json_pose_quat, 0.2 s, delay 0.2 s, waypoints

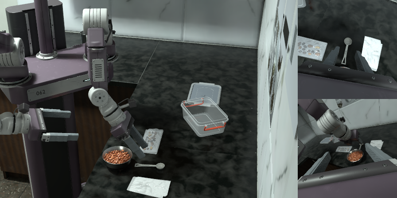R 386 -101 211, 17 95 -27, 96 -22 -15, 110. L 479 129 76, 39 44 -81, 74 -67 0, 50. Camera 1590 -568 1036, -73 47 -49, 54 84 1
{"right": {"position": [0.386, -0.101, 0.211], "rotation": [0.422, -0.650, -0.463, -0.430], "gripper": 0.110}, "left": {"position": [0.479, 0.129, 0.076], "rotation": [0.127, -0.869, -0.386, -0.283], "gripper": 0.050}}

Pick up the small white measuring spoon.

{"right": {"position": [0.386, -0.100, 0.211], "rotation": [0.421, -0.650, -0.463, -0.430]}, "left": {"position": [0.480, 0.131, 0.065], "rotation": [0.124, -0.870, -0.385, -0.281], "gripper": 0.045}}
